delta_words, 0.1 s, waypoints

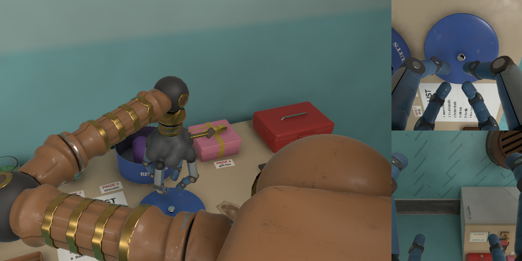R 898 487 481, 0 100 0, -92 0 39, 195, tips 0 -110 179, 109 0 179, 0 109 179, -109 0 179. L -38 749 759, -1 100 1, 92 1 -39, 36, tips 0 28 178, 27 0 178, 0 -28 178, -26 0 178. Camera 1756, 3 60 80, 100 -4 0

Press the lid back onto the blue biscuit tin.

R away 1 tipaway 0 L right 5 down 22 near 12 tipnear 1 open 1t500501501i502500501m500499501r497500501
